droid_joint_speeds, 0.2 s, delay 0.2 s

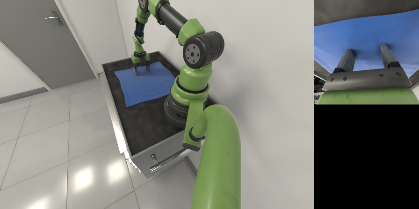R joints 37 68 80 -9 37 -1, 301 -225 16, 0 0 -100, -72 -70 0, 69. Camera 24 308 401, 20 -60 -78, -95 -31 0

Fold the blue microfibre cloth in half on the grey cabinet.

[0.42, -0.11, -0.28, -0.13, 0.47, -0.51, 0.73]
